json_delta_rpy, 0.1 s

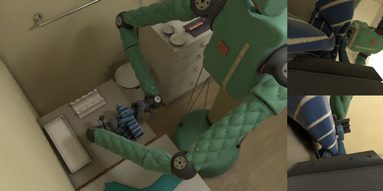R 614 -178 889, 99 1 14, -14 0 99, 16. L 587 -144 888, -99 9 -14, -14 1 99, 22. Base. Camera 908 455 2224, -29 -44 -85, -84 55 0

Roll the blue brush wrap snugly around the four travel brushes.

{"right": {"grip": 0.12}, "left": {"position": {"x": 2.1, "y": 0.2, "z": 0.5}, "grip": 0.27}}
